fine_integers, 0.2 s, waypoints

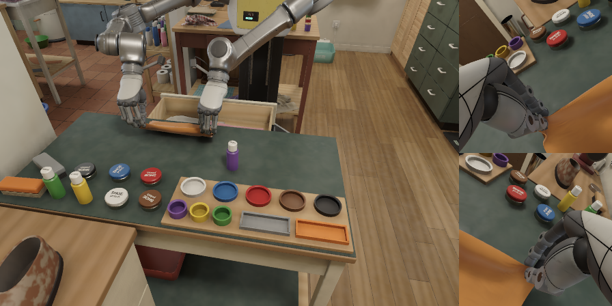R 759 -333 859, 0 9 -100, 100 -2 0, 0, tips 18 44 132, 25 59 134, 7 60 135, -12 56 132. L 765 -122 857, 0 -9 -100, -100 2 0, 0, tips 17 -40 136, 25 -53 135, 6 -53 137, -11 -51 132. Base. Camera 1506 62 1376, -77 -11 -63, -15 99 0
75904,-33286,85914,-21982,-21487,-981,0,1758,4371,13239,2476,5884,13430,681,5971,13470,-1166,5578,13153,76509,-12230,85709,21481,-22006,931,0,1670,-4019,13558,2522,-5292,13528,600,-5264,13664,-1121,-5138,13151,0,0,0

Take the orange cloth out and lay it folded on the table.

76923,-33252,84664,-22017,-21497,-1013,0,1757,4964,13029,2417,5553,13314,666,5728,13364,-1168,5572,13154,77556,-12215,84485,21511,-22011,991,0,1868,-5607,13060,2290,-4486,13266,575,-4720,13392,-1122,-5199,13151,5,12,0
